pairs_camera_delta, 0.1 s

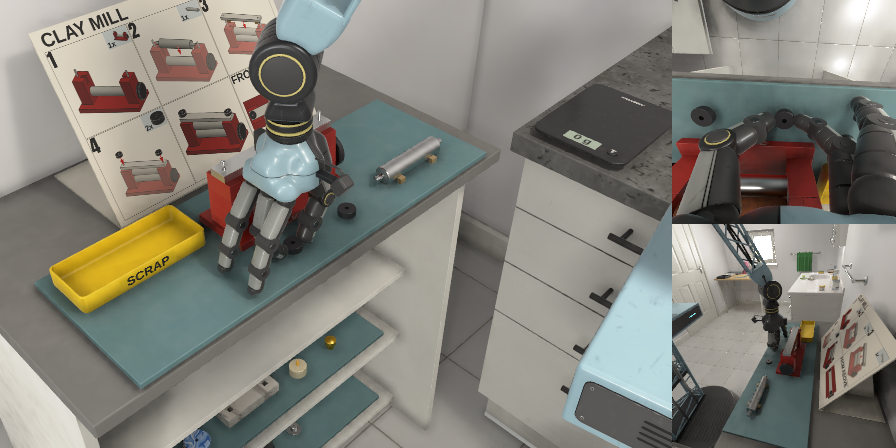R -61 20 1079, -1 78 63, -70 44 -56, 23, tips 0 -24 176, 30 95 176, 0 22 178, -30 97 176. Camera 736, 1 -77 -63

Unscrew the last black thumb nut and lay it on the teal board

position x=+0 y=+0 z=+1 rotation rx=+0.0 ry=-0.1 rz=+0.0 grip=+1 thumb thumb_x=+0 thumb_y=-1 thumb_z=+0 index index_x=+0 index_y=+0 index_z=+0 middle middle_x=+0 middle_y=+0 middle_z=-1 ring ring_x=+0 ring_y=+0 ring_z=+0
